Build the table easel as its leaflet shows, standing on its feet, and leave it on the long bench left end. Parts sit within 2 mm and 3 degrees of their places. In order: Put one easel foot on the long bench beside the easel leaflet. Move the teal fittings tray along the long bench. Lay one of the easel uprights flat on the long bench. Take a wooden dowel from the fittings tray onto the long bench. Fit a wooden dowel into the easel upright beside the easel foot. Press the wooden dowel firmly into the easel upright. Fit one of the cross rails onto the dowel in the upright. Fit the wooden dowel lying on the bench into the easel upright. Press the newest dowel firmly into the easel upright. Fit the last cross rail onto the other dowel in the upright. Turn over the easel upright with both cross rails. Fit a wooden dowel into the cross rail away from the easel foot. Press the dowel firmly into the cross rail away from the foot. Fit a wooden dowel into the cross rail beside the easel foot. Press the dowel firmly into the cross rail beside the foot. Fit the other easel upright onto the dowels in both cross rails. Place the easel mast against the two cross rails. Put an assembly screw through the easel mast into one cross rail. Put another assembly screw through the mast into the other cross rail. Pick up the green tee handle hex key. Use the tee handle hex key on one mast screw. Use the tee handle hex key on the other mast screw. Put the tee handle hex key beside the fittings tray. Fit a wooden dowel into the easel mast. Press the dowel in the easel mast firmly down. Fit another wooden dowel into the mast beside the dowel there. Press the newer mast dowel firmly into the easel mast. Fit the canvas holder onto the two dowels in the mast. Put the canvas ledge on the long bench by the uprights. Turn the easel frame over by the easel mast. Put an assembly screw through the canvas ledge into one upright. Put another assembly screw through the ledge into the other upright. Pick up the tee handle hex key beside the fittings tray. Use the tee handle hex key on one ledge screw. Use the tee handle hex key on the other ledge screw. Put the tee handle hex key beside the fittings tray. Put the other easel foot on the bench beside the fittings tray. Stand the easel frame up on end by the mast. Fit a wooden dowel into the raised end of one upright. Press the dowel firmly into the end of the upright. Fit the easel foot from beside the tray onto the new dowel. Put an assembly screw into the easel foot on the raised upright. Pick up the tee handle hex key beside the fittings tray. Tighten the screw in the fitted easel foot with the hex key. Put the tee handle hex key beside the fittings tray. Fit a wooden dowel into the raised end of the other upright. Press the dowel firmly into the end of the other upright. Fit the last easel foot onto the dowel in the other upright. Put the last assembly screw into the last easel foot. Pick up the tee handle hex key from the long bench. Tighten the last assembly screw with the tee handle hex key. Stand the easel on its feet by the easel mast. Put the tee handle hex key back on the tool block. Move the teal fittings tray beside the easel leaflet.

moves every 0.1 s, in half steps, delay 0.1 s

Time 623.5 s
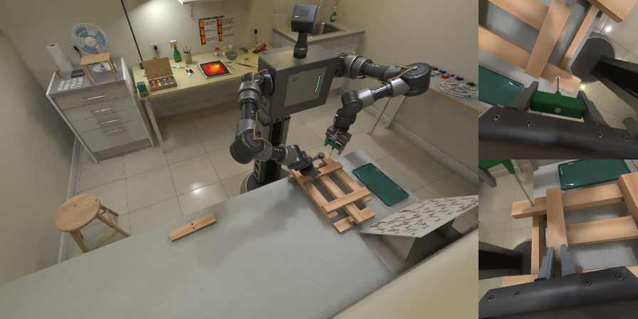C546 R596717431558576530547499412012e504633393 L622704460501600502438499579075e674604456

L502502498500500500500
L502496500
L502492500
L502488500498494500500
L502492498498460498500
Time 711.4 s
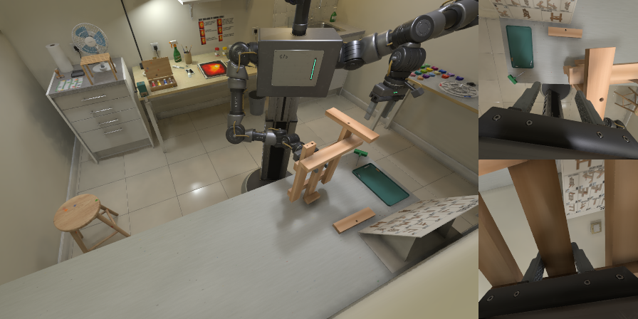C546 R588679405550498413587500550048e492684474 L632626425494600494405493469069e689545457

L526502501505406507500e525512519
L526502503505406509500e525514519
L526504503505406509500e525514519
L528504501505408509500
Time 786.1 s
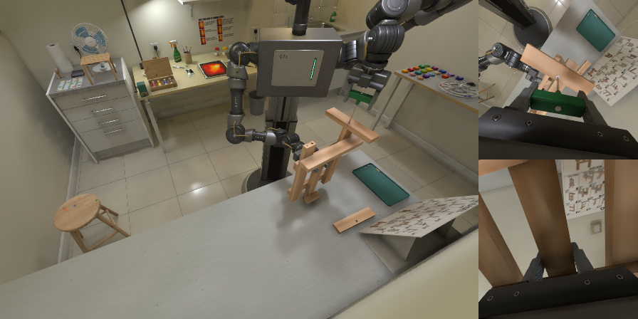C546 R588679405549499413587500549048e492684474 L605609421501600500569499428075e661529450

L501504496500610500500
L501504496500614500500
L501504496500614500500e497492508
L501506496500614500500
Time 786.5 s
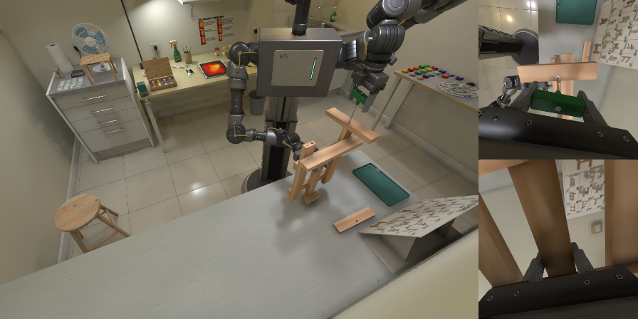C546 R588679405549499413587500549048e493684475 L605609421501600500515500401075e660529451

L500508498500616500500e494492509
L498508498500616500500e495494507
L499508496500614500500e495494507
L499508496500592500500
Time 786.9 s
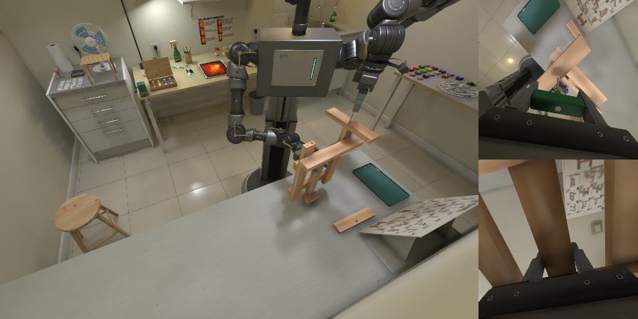C546 R588679405549499413587500549048e493684475 L606609421500600499443500418075e660527453

L499508496500552500500
hold
hold
hold
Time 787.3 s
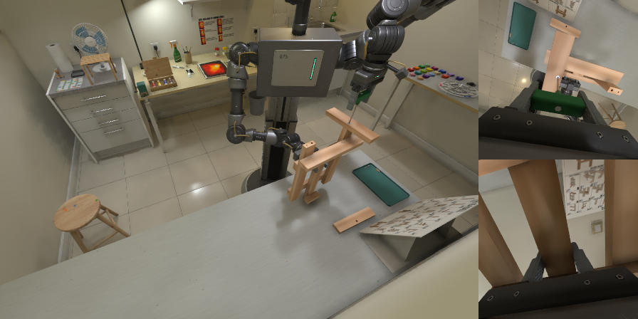C546 R588679405549499413587500549048e493684475 L605609421500600499415500447075e659526454

L499506496500538502500
L499506496500568502500
L499506496500558500500
L498506498500528500500
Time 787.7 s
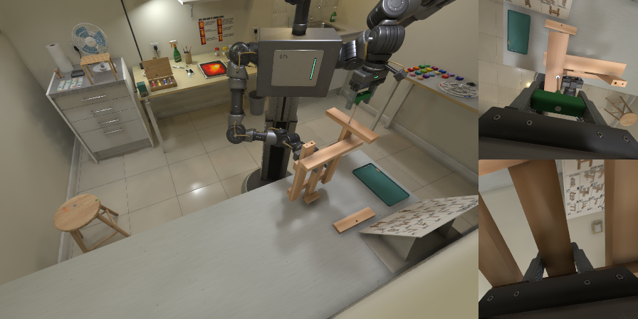C546 R588679405549499413587500549048e493684475 L605609420500600500406500465075e659526454

hold
hold
L501506496
L501506496500524502500
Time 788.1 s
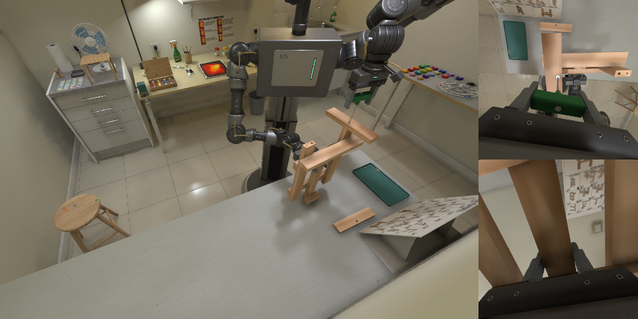C546 R588679405548499413587500548048e493684475 L605609420500600500403500475075e659526454

L499508496500556502500e499496504
L498508498500564500500
L498508498500542500500
hold
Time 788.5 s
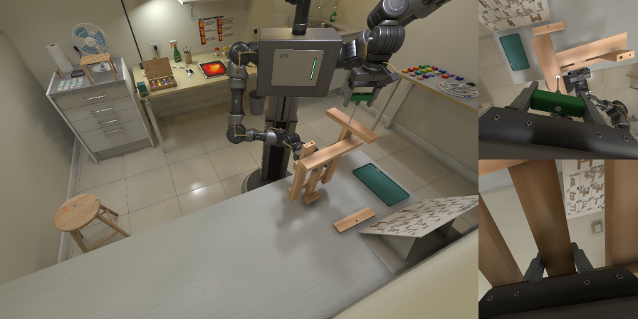C546 R588679405548499413587500548048e493684475 L605609421500600500400500504075e658525455

hold
hold
hold
L498508498500540500500e506512487
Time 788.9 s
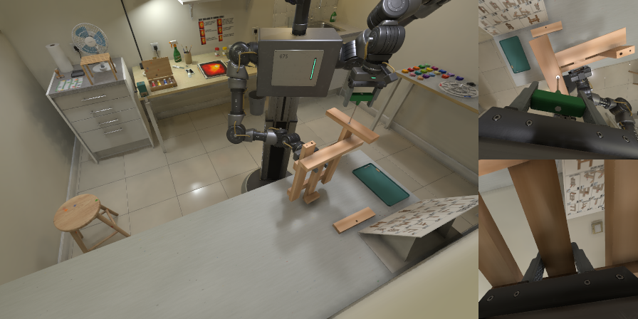C546 R588679405548499413587500548048e493684475 L605609420500600500400500506075e658525455

L499508496500568502500e509514485
L499508496500558502500e506512489
L499508496500528502500
hold
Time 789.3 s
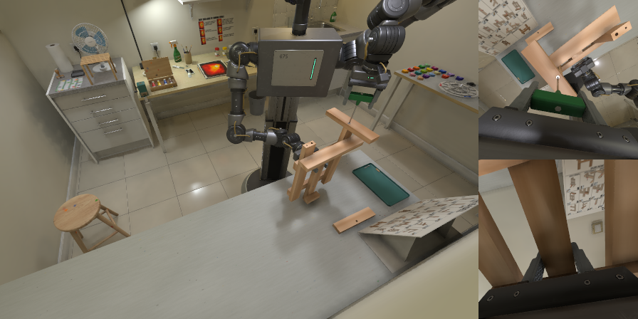C546 R588679405548499413588500548048e493684475 L605609420500600500407500536075e659526454

hold
hold
L499508496500540502500
L498508498500568502500
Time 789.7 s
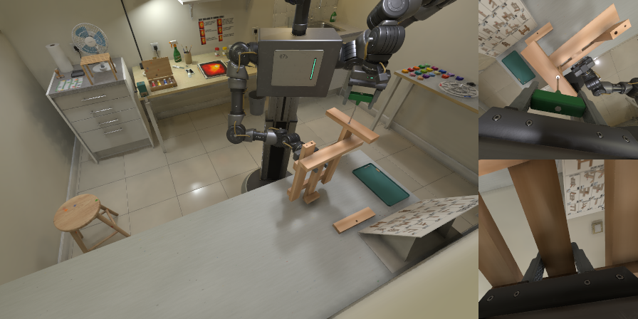C546 R588679405548499412588500548048e493684475 L605609420500600500408500538075e659526454

L498508498500558502500
hold
L499508496500510500500
hold
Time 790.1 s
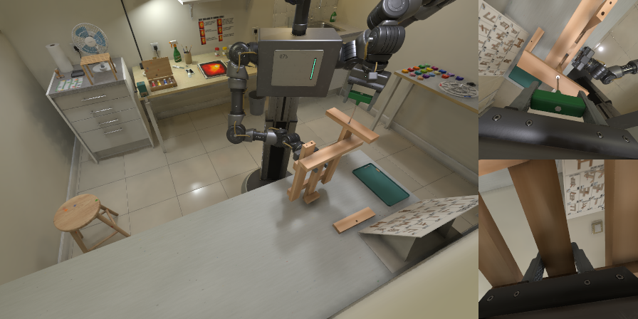C546 R588679405548499412588500548048e493684475 L605609420499600500423499563075e659526454

hold
hold
L498508498500540502500
L498508498500568502500e499496506
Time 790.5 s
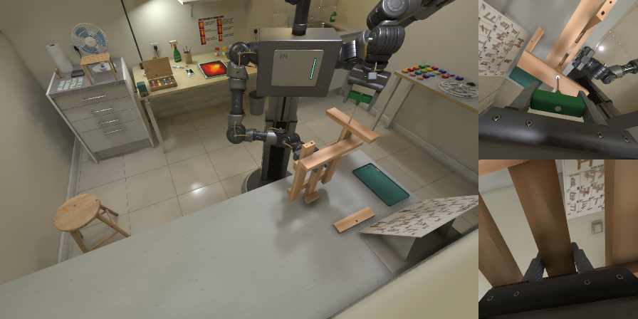C546 R588679405548499412588500548048e493684475 L605609420500600501428500569075e658526454

L498508498500558502500
L498508498500530502500
hold
hold
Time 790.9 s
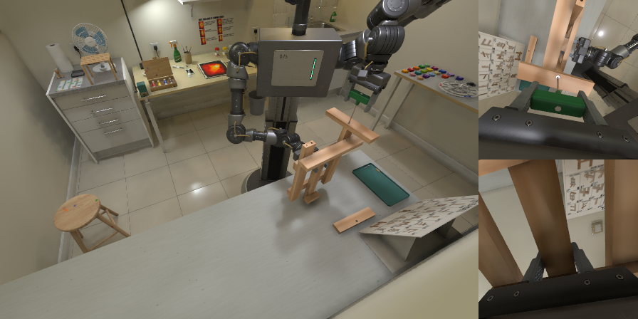C546 R588679405548499412588500548048e493684475 L605609421500600501447499585075e658525455

hold
hold
L496506497500538502500
L496508497500568502500e504510489
L496506497500558502500e507514485
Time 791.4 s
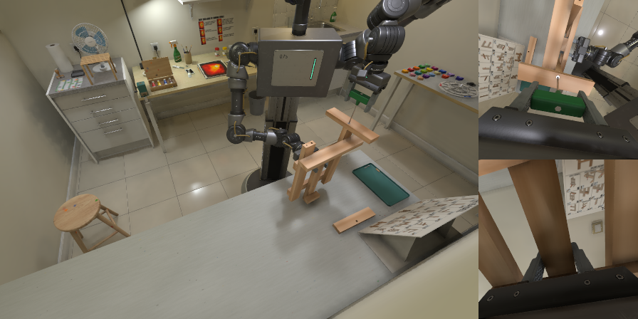C546 R588679405548499412588500548048e493684475 L605609421500600501459499591075e658525455

hold
L498506498500510502500
hold
hold
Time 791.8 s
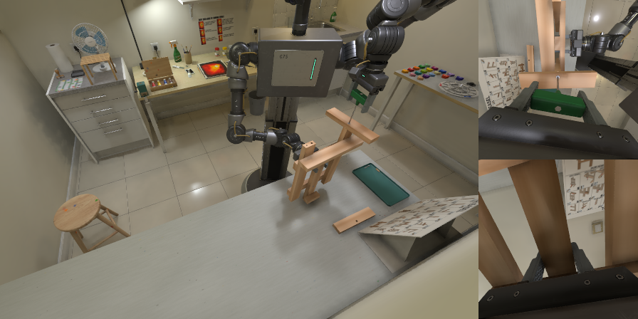C546 R588679405548499412588500548048e493684475 L605609420500600501474499597075e659526454

L498508498500524502500
L498508498502538502500
L498508498502532502500
hold
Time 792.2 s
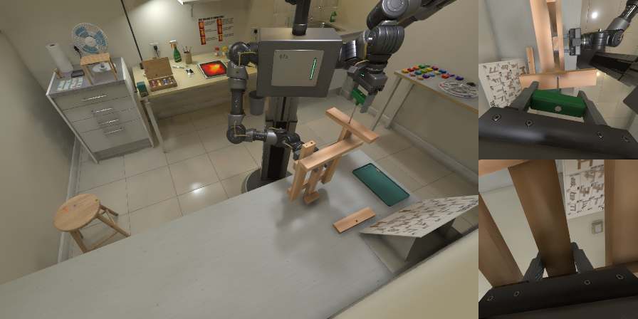C546 R587679405548498412588500548048e493684475 L605609421500600501487499599075e659526454

hold
hold
L496502497500502500500
L496494497500496500500
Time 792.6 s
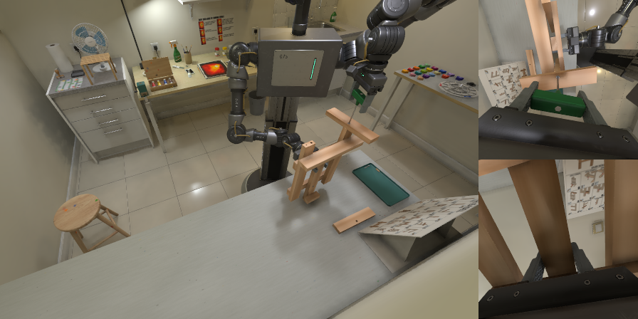C546 R587679405548498412588500548048e493684475 L605609421500600501488499599075e658526454

L496480497
L500464500501500504500
L505458509506506509500
L513460519514516515500
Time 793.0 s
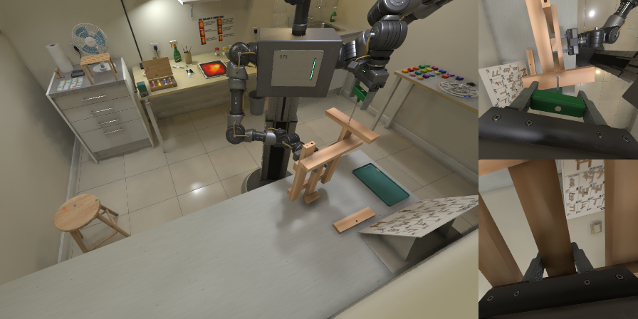C546 R588679405550499413587500550048e492684474 L604605420499600502487498599075e659525455

L523468529522528524500
L532474536529536532500
L535476543534540537500e575544499
L536476547536540537500e566542495
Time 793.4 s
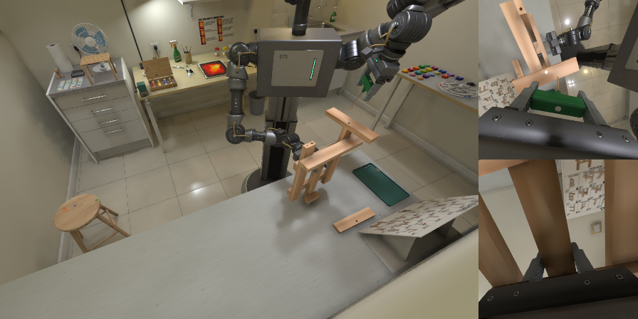C546 R588679405550499413587500550048e492684474 L610598428481596522513480597075e673530459

L534482547534538537500e557540498
L535490543534532539500e553538501
L538508535531520540500e567560500
L542528526529508542500
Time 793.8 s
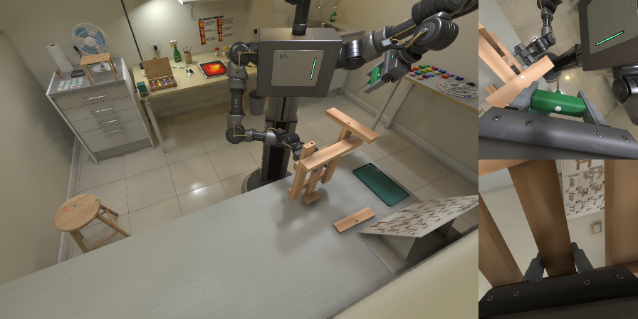C546 R588679405550499413587500550048e492683474 L616595436467583546538468586075e682536459

L546548516527494543500
L547560512526486545500
L545570512524480545500
L542574514524478545500
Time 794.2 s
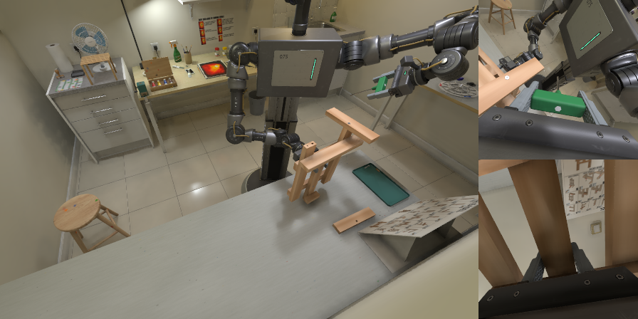C546 R588679405550499413587500550048e492684474 L626607440439556557545465582075e706564462

L544574514524478545500
L546574514524478545500
L549574513524478545500
L549572509525480543500
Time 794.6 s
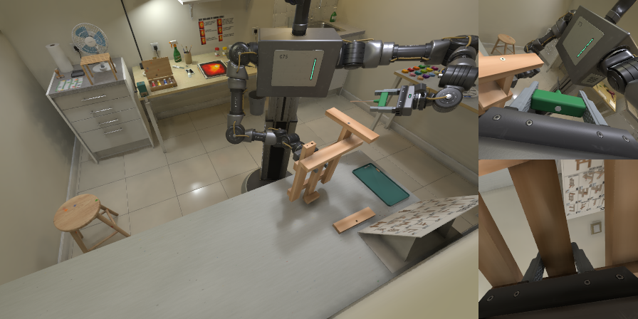C546 R588679405550499413587500550048e492684474 L635622443418524553544466583075e718588474

L548568504525480541500
L544564502524480539500
L534550502517484529500
L522530504511490518500
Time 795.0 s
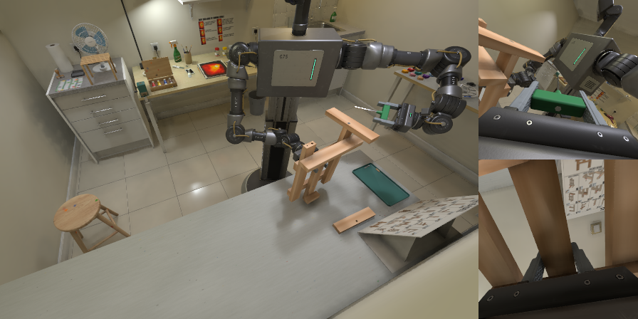C546 R588679405550499413587500550048e492684474 L643633444410496544543464583075e721598480

L512516502506494511500
L508512501505496509500
L508512501505498507500
L510512502505496507500
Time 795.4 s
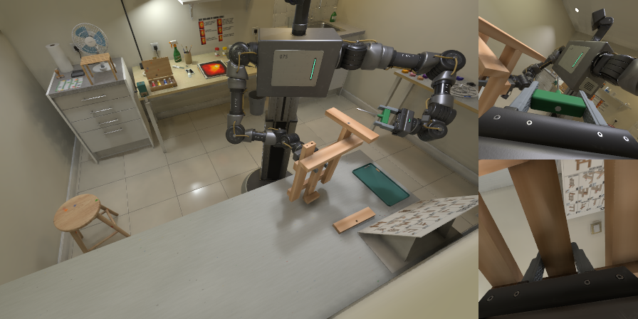C546 R588679405550499413587500550048e492684474 L646637445409486540542464583075e721604483

L510512500505496509500
L510514502505496509500
L509514504505496507500
L508514501505496507500
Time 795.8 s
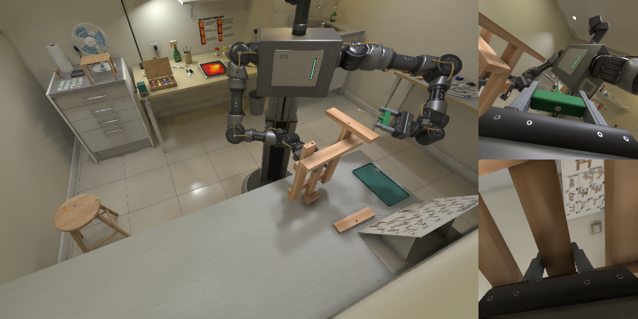C546 R588679405550499413587500550048e492684474 L648640445409480537542464583075e722609485

L508512501505498509500
L508514503505498509500
L509518504505494509500
L511520504505492509500
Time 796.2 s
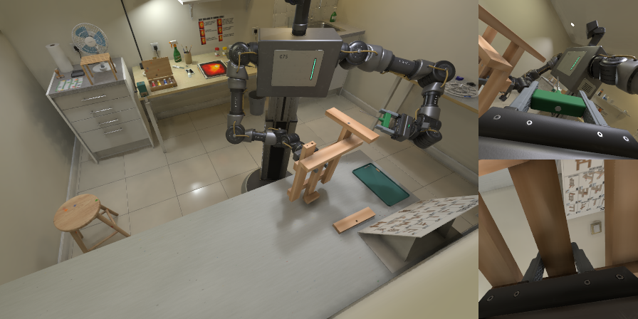C546 R588679405550499413587500550048e492684474 L650642445410475535542464583075e721615486

L514522502506492509500
L514520502506494509500
L514520502506494511500
L516520503504494511500
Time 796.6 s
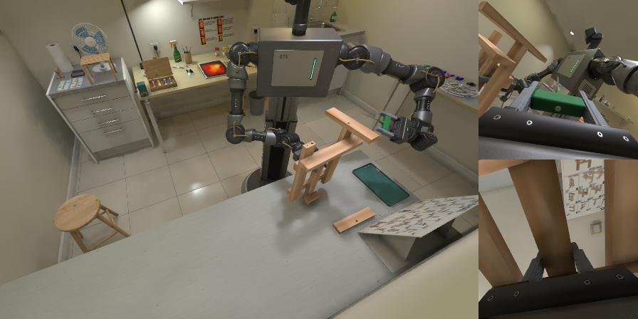C546 R588679405550499413587500550048e492684474 L653646446410468529540463584075e720624492

L516522503505492509500
L521536510505484507500
L527558521504472503500
L532578534499460496500
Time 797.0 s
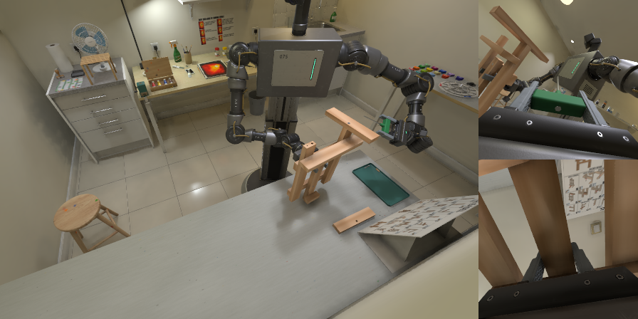C546 R588679405550499413587500550048e492684474 L657654448409462518532463587075e718635502

L531588542495452485500
L528590546492450476500
L528590546490450474500
L530590546491448472500
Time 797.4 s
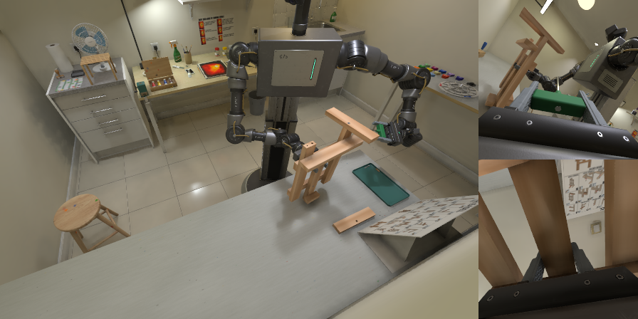C546 R588679405550499413587500550048e492684474 L663669456404473491501465593075e719631509

L530590548492448474500
L532592548492448474500
L532594546490450474500
L535594545491448472500
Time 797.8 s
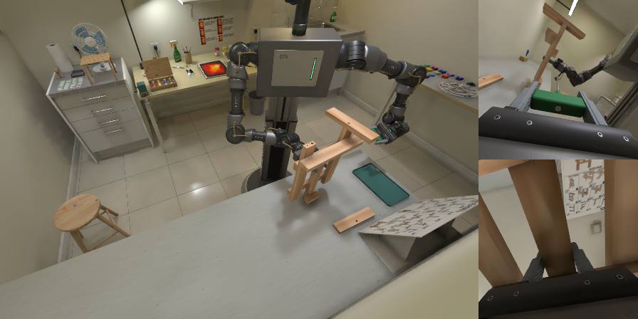C546 R588679405550499413587500550048e492684474 L670690467412491454458475587075e718631522

L535592545493448472500
L535590545492448474500
L535586545492450476500
L531584540492456478500
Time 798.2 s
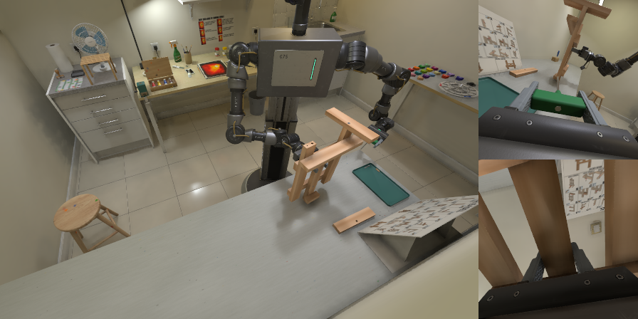C546 R588679405550499413587500550048e492684474 L677708476432501427427491568075e709642538

L527580533495466483500
L517578519496476489500
L508572510499486494500
L502558500
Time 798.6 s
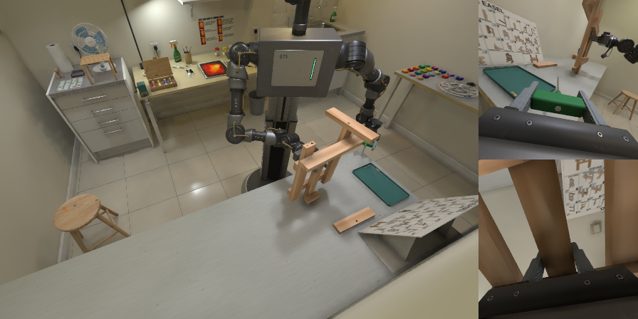C546 R588679405550499413587500550048e492684474 L681723482447504415415500553075e694656547

L500540498
L498524498
hold
hold
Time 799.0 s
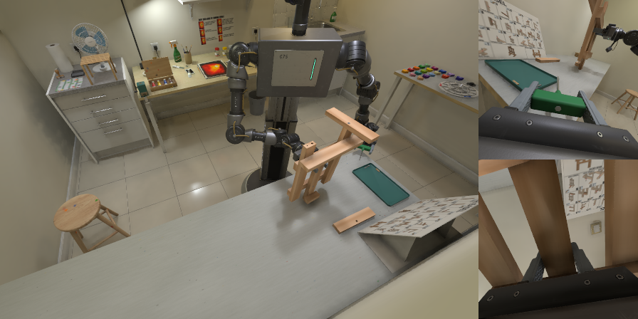C546 R588679405550499413587500550048e492684474 L681729481447505415415500553075e689662546

hold
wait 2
L502498498
hold
hold
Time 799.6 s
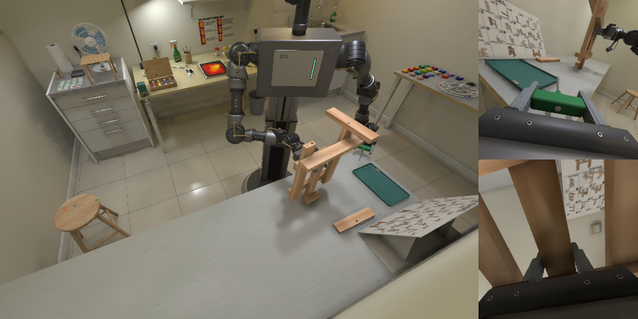C546 R588679405550499413587500550048e492684474 L682729481447505415415500553075e689662546

L500500498
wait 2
L498506498
L498514500
L498526500
L496536497
